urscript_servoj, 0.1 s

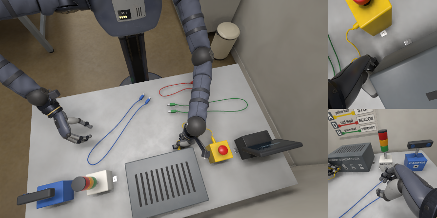R joints -48 114 4 115 120 16 31, 497 -302 134, 18 67 -72, 97 -26 0, 26, tips 15 26 124, 21 67 125, 4 68 125, -12 68 122, -28 70 109. L joints 57 7 -48 49 47 -86 125, 660 50 38, 9 -70 -71, 5 -71 70, 8, tips 14 -30 106, 19 -63 108, 7 -45 64, -10 -43 56, -22 -41 51. Torso joints 781. Base. Camera 758 -64 826, -36 13 -92, 29 96 2
servoj([-0.8446, 1.9860, 0.0752, 2.0028, 2.0933, 0.2727, 0.5423]) # right
rq_move(186) # right
set_thumb([0.015, 0.026, 0.124]) # right
set_index([0.021, 0.067, 0.125]) # right
set_middle([0.004, 0.068, 0.125]) # right
set_ring([-0.012, 0.068, 0.122]) # right
set_little([-0.028, 0.070, 0.109]) # right
servoj([0.9956, 0.1182, -0.8414, 0.8603, 0.8261, -1.5043, 2.1761]) # left
rq_move(232) # left
set_thumb([0.014, -0.030, 0.106]) # left
set_index([0.019, -0.063, 0.108]) # left
set_middle([0.007, -0.045, 0.064]) # left
set_ring([-0.010, -0.043, 0.056]) # left
set_little([-0.022, -0.041, 0.051]) # left
set_torso([0.781])
set_base([0.000, 0.000, 0.0000])

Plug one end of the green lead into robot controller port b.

servoj([-0.8452, 1.9852, 0.0761, 2.0020, 2.0923, 0.2717, 0.5429]) # right
rq_move(187) # right
set_thumb([0.015, 0.025, 0.124]) # right
set_index([0.021, 0.067, 0.126]) # right
set_little([-0.028, 0.069, 0.109]) # right
servoj([0.9641, 0.1416, -0.8410, 0.9412, 0.8216, -1.5288, 2.2116]) # left
rq_move(217) # left
set_thumb([0.016, -0.026, 0.106]) # left
set_index([0.018, -0.068, 0.108]) # left
set_middle([0.007, -0.044, 0.069]) # left
set_ring([-0.010, -0.041, 0.062]) # left
set_little([-0.021, -0.039, 0.056]) # left
set_base([0.000, 0.000, -0.0002])
